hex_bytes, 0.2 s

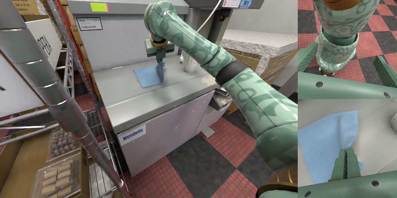R 52 169 512, 10 77 63, 98 -18 6, 3. L -284 250 -302, 84 53 5, 12 -9 -99, 110. Camera 1124, 0 63 78, 100 0 0

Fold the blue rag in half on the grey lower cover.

7F97F98058008007FFFBC800802800801800800000
